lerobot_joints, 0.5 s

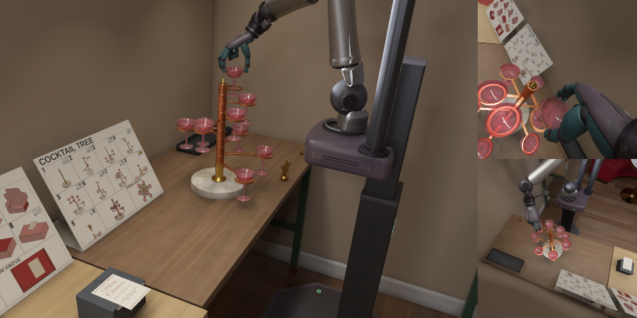R joints -18 14 -50 101 51 61 -84, 502 -84 451, 0 1 -100, 84 54 0, 66, tips 15 7 124, 24 88 125, 6 88 126, -10 42 56, -22 42 51. Torso joints 782. Base. Camera -151 1326 775, 37 -84 -41, -90 -42 6
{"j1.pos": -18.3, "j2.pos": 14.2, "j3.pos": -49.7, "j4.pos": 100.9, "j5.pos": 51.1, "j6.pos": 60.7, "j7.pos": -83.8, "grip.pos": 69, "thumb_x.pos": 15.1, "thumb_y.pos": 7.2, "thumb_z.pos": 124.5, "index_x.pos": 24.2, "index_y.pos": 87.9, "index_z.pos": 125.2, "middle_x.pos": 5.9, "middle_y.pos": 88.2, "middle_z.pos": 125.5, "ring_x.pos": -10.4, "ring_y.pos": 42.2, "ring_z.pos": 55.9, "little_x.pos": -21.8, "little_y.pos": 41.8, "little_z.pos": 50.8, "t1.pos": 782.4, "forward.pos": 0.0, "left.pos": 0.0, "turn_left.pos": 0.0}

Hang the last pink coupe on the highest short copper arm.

{"j1.pos": -16.0, "j2.pos": 17.0, "j3.pos": -47.5, "j4.pos": 104.7, "j5.pos": 55.9, "j6.pos": 57.4, "j7.pos": -89.8, "grip.pos": 53, "thumb_x.pos": 15.1, "thumb_y.pos": 18.3, "thumb_z.pos": 124.2, "index_x.pos": 23.6, "index_y.pos": 81.8, "index_z.pos": 125.3, "middle_x.pos": 5.9, "middle_y.pos": 81.9, "middle_z.pos": 125.1, "ring_x.pos": -10.6, "ring_y.pos": 42.4, "ring_z.pos": 55.7, "little_x.pos": -21.3, "little_y.pos": 41.8, "little_z.pos": 50.6, "t1.pos": 782.5, "forward.pos": 0.0, "left.pos": 0.1, "turn_left.pos": 0.0}
